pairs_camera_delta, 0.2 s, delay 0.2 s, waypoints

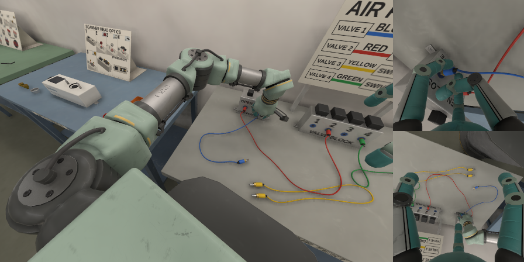R 298 8 195, 0 65 76, -80 -45 39, 142, tips 0 -82 147, 71 41 147, -71 41 147. L 300 -67 689, 15 38 91, -40 87 -29, 29, tips 0 -29 103, 17 -10 147, -17 -9 146. Base. Head 36 49. Camera 540, 0 -65 -76

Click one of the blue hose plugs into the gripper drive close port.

R: position x=+0 y=+1 z=+2 rotation rx=+0.0 ry=+0.0 rz=-0.1 index index_x=+0 index_y=+0 index_z=+0 middle middle_x=+0 middle_y=+0 middle_z=+0 | L: position x=-1 y=+1 z=+0 rotation rx=-0.2 ry=+0.2 rz=+0.7 grip=-1 thumb thumb_x=+0 thumb_y=+0 thumb_z=+0 index index_x=+0 index_y=+0 index_z=+0 middle middle_x=+0 middle_y=+0 middle_z=+0 | base forward=+0 left=+0 turn_left=+0.0
